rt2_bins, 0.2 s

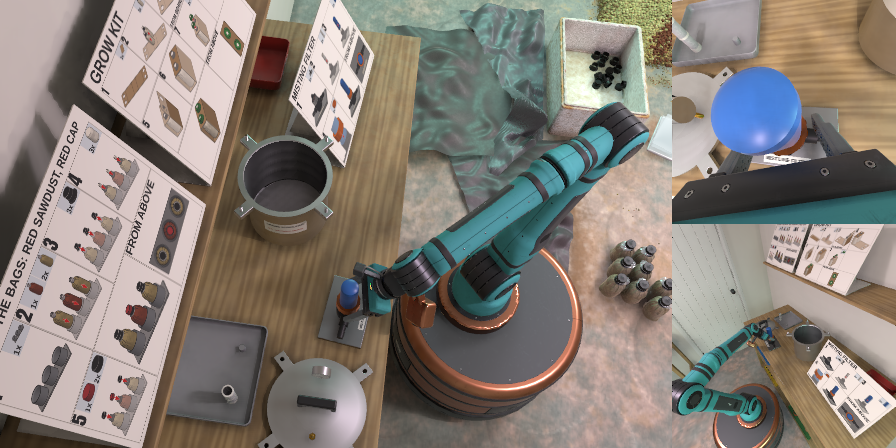R 341 386 78, 53 32 -78, 52 -86 0, 74. Base. Camera 136 876 1546, 20 -40 -89, -87 -49 2

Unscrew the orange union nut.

0 128 127 128 128 127 71 83 128 128 128
